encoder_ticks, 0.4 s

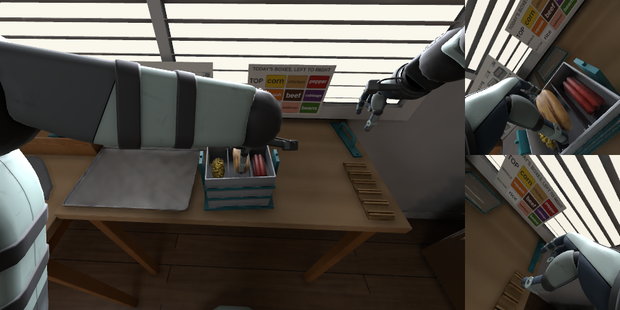R joints 150 42 54 89 72 -14 -41, 542 -299 236, 0 -1 -100, 100 -10 0, 37, tips 13 5 105, 12 73 106, 5 36 62, -8 34 55. L joints 149 -1 61 102 62 -17 12, 473 -2 162, -1 6 -100, -100 -9 1, 53, tips 12 7 104, 12 -80 105, 5 -38 53, -9 -36 47. Torso joints 639. Base. Head 3 46. Camera 135 2 514, 69 3 -72, 5 -100 0
3751,2527,2657,3066,2866,1889,1577,37,13,5,105,12,73,106,5,36,62,-8,34,55,3746,2038,2736,3210,2757,1849,2187,53,12,7,104,12,-80,105,5,-38,53,-9,-36,47,639,0,0,2048,2078,2569

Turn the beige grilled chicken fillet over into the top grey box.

3751,2526,2657,3066,2866,1889,1576,37,13,6,105,12,73,106,5,36,62,-8,34,55,3727,2040,2725,3226,2747,1877,2200,38,13,-6,107,13,-65,106,5,-38,52,-9,-36,47,639,0,0,2048,2077,2569
